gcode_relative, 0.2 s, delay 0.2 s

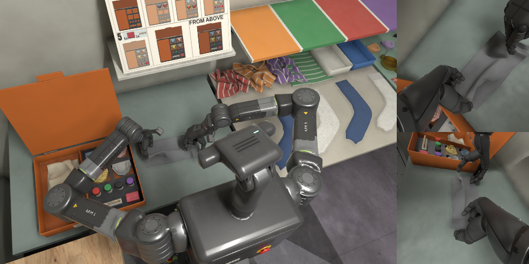R 378 -27 843, -27 0 -96, 54 83 -15, 28, tips 15 17 125, 15 76 125, 6 43 74, -10 40 66, -21 40 59. L 436 159 840, -38 0 -93, -86 38 35, 60, tips 15 -9 124, 21 -84 125, 4 -84 125, -13 -85 121, -28 -86 109. Base. Camera -114 215 1901, 46 -23 -86, -34 -94 7

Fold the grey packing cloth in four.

T1 G91 G1 X1.0 Y-1.7 Z7.2 A-0.2 B-1.8 C-0.4 S27.3
T2 G91 G1 X0.0 Y0.0 Z0.0 A0.0 B0.0 C0.0 S59.6
